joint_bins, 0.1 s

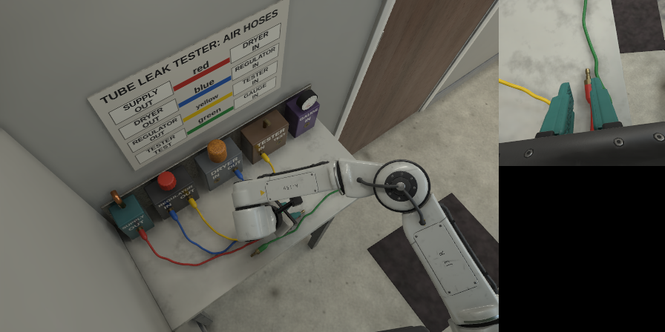R joints 16 106 -121 81 -91 96 147, 841 41 67, 4 -64 -77, -100 -5 -1, 25. Torso joints 412. Camera 626 328 1041, 37 -25 -90, -58 -82 -1

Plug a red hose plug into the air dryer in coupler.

128 126 127 126 128 127 129 66 128
